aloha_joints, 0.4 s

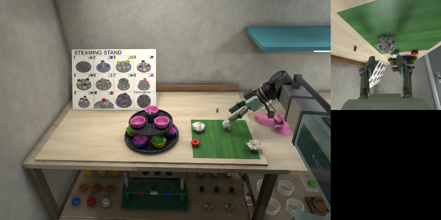R joints 76 84 93 93 45 -82 -91, 361 -597 887, 69 12 -71, -17 99 0, 56. Torso joints 630. Base. Camera 272 268 1456, 35 -76 -55, -91 -40 -3
[1.329, 1.461, 0.093, 0.093, 0.781, -1.439, -1.597, 0.58, 0.630, 0.000, 0.000, 0.000]

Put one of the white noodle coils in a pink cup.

[1.343, 1.445, 0.101, 0.101, 0.827, -1.508, -1.686, 0.58, 0.630, 0.000, 0.000, 0.000]
